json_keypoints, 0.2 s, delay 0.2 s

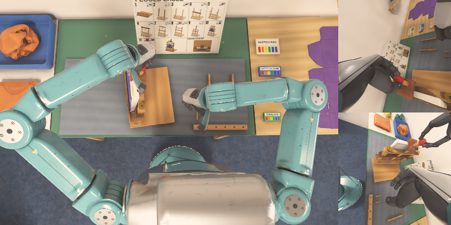R 324 -20 380, -23 -26 -94, 63 70 -35, 32, tips 15 24 124, 24 71 125, 6 71 125. L 462 162 436, -3 19 -98, -78 61 14, 17, tips 15 -30 124, 25 -61 126, 7 -62 125. Base. Camera 178 80 1154, 18 -1 -98, -1 -100 0
{"right": {"points": [352.2, 10.6, 492.5, 308.0, -38.4, 389.0, 340.9, -2.1, 370.9], "thumb": [14.7, 23.5, 124.1], "index": [23.7, 70.6, 125.3], "middle": [6.2, 70.8, 125.3]}, "left": {"points": [466.0, 139.9, 554.2, 447.7, 173.5, 438.9, 476.7, 151.0, 433.7], "thumb": [15.1, -29.5, 124.1], "index": [24.6, -61.0, 125.6], "middle": [6.6, -62.0, 125.2]}, "base": [0.0, 0.0, 0.000]}

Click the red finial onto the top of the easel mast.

{"right": {"points": [352.5, 10.9, 492.5, 308.2, -38.3, 389.0, 341.3, -1.8, 370.8], "thumb": [14.6, 23.6, 124.1], "index": [23.9, 71.2, 125.3], "middle": [6.1, 70.5, 125.3]}, "left": {"points": [466.2, 138.6, 560.2, 453.4, 168.0, 444.0, 471.0, 154.3, 440.7], "thumb": [16.0, -44.5, 120.1], "index": [22.6, -53.0, 122.6], "middle": [6.6, -56.1, 123.3]}, "base": [-0.1, -0.2, 0.000]}
